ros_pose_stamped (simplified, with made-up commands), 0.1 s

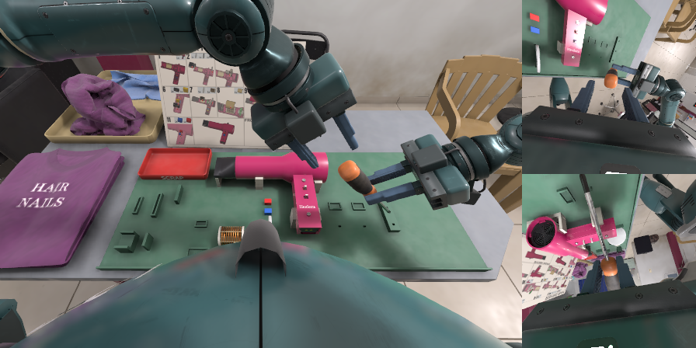R 330 -199 177, 0 81 -59, -100 1 0, 26. L 333 -102 277, 3 -59 -81, 8 -80 59, 51. Base. Head 0 52. Camera 105 0 508, 62 0 -78, 0 -100 0
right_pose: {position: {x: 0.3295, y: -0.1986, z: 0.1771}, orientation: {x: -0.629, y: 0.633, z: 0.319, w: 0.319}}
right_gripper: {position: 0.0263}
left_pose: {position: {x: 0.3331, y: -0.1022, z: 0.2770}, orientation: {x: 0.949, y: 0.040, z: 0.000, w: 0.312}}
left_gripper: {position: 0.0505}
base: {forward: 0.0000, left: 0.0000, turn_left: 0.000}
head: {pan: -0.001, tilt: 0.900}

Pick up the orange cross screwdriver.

right_pose: {position: {x: 0.3318, y: -0.1939, z: 0.1821}, orientation: {x: -0.621, y: 0.625, z: 0.335, w: 0.335}}
right_gripper: {position: 0.0000}
left_pose: {position: {x: 0.3322, y: -0.1067, z: 0.2799}, orientation: {x: 0.940, y: -0.003, z: -0.001, w: 0.342}}
